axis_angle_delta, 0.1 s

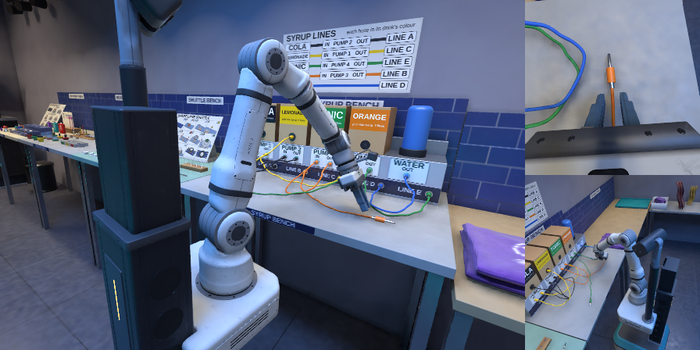R 476 -197 42, 9 -50 -86, -99 -16 0, 23. Base. Camera -331 -458 348, 72 64 -27, 67 -74 4

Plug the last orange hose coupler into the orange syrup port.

position: 0.5 -2.4 1.1; rotation: -0.01 0.01 1.00 2.6
base: 0.0 0.0 0.0
